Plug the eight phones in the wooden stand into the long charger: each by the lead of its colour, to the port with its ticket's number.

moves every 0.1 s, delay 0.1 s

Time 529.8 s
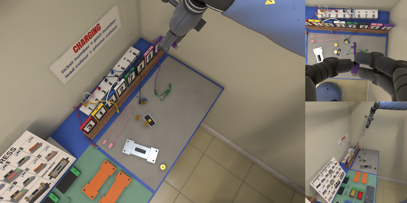C569 R515634355478596516560500580004t500483659i515506661m485514661e618561261

hold
hold
hold
hold
R499497496
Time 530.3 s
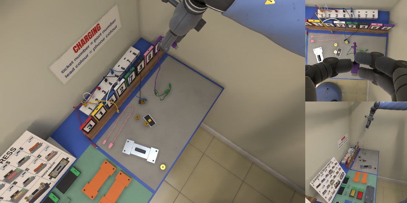C569 R515634355478596516560500580004t500483659i515506661m485514661e618561261

R496496493501499500500
R492494488e496504504
R488493484501500501500e497505507
R484492480e497509511
R482490477500500501500e495508511
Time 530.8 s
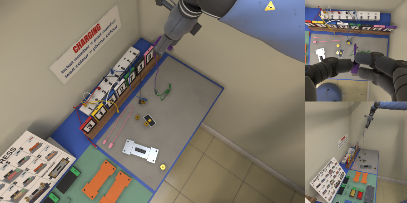C569 R509632348477596517559499581004t500483659i515506661m485514661e618561262

R481489475500500501500
R481489475
R483490477500500501500
R486492481
R491494487500500501500e496505506
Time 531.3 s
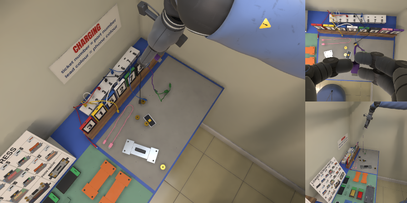C569 R499627337476595518559500581004t500483659i515506661m485514661e615560261

R496496492e498508510
R499497496500500501500
hold
hold
hold
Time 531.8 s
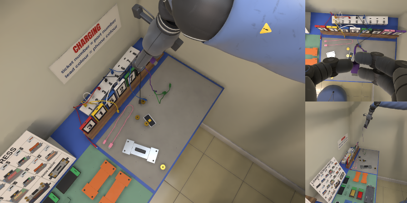C569 R497627335475595518559500581004t500483659i515506661m485514661e616561262

hold
hold
hold
hold
hold
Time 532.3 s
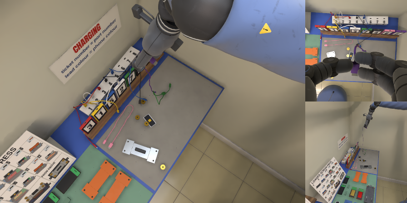C569 R497627335475595518559500581004t500483659i515506661m485514661e616561262

hold
hold
hold
hold
hold
